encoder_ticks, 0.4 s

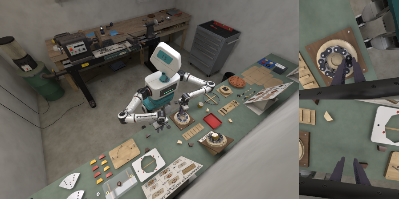R joints 103 61 -86 117 103 -101 56, 388 -267 1010, 0 0 -100, 1 -100 0, 30. L joints 91 27 -87 125 93 -92 -6, 314 66 928, 0 0 -100, -97 24 0, 20. Torso joints 342. Base. Camera 757 -598 2095, -52 32 -79, 54 84 -1
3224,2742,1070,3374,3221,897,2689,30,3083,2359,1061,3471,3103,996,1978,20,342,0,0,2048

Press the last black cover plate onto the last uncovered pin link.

3224,2740,1070,3371,3221,897,2688,30,3069,2359,1047,3469,3083,1004,1975,0,341,0,0,2048
